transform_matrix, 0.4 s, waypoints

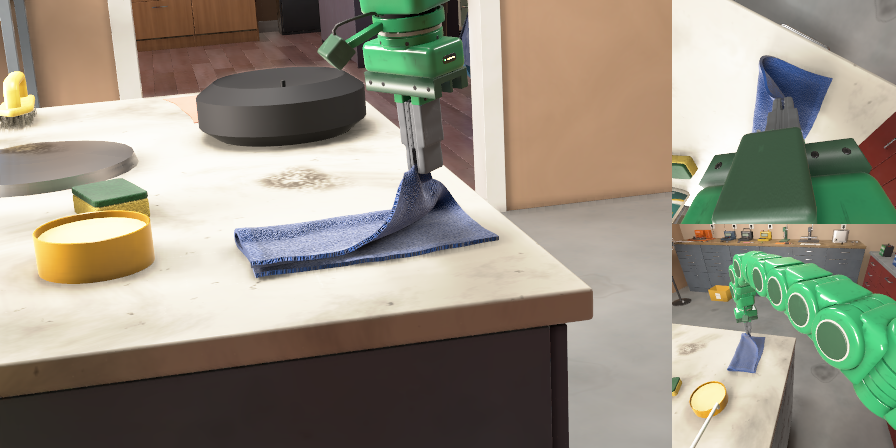R 660 626 826, 8 8 -99, 55 -84 -2, 3. Camera 406 -462 1083, 14 95 -28, 98 -16 -7
matrix: 0.832 0.550 0.078 0.660 0.545 -0.835 0.075 0.626 0.106 -0.020 -0.994 0.826; gripper: 0.003

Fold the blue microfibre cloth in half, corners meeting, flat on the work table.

matrix: 0.960 0.277 0.042 0.693 0.277 -0.961 0.027 0.577 0.047 -0.014 -0.999 0.803
